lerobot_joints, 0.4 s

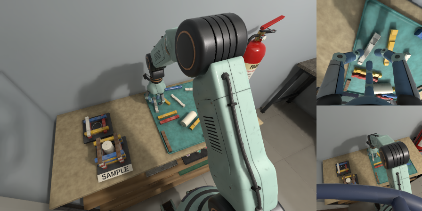R joints 0 33 92 0 48 100, 530 -1 939, 0 0 -100, -18 -98 0, 30, tips 0 -23 147, 20 11 146, -20 11 147. Torso joints 287. Base. Head -22 51. Camera 43 182 1533, 59 -23 -77, -37 -93 0
{"j1.pos": 0.2, "j2.pos": 33.1, "j3.pos": 92.0, "j4.pos": 0.4, "j5.pos": 47.8, "j6.pos": 99.8, "grip.pos": 21, "thumb_x.pos": 0.0, "thumb_y.pos": -23.1, "thumb_z.pos": 146.8, "index_x.pos": 19.7, "index_y.pos": 11.4, "index_z.pos": 146.4, "middle_x.pos": -19.7, "middle_y.pos": 11.4, "middle_z.pos": 146.5, "t1.pos": 287.1, "forward.pos": 0.0, "left.pos": 0.0, "turn_left.pos": 0.0, "pan.pos": -21.7, "tilt.pos": 50.8}

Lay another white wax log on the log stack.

{"j1.pos": 0.0, "j2.pos": 34.0, "j3.pos": 92.3, "j4.pos": -0.3, "j5.pos": 46.8, "j6.pos": 100.5, "grip.pos": 24, "thumb_x.pos": 0.0, "thumb_y.pos": -25.1, "thumb_z.pos": 146.8, "index_x.pos": 21.7, "index_y.pos": 12.4, "index_z.pos": 146.4, "middle_x.pos": -21.7, "middle_y.pos": 12.4, "middle_z.pos": 146.5, "t1.pos": 287.1, "forward.pos": -0.2, "left.pos": 0.1, "turn_left.pos": 0.0, "pan.pos": -21.6, "tilt.pos": 50.7}
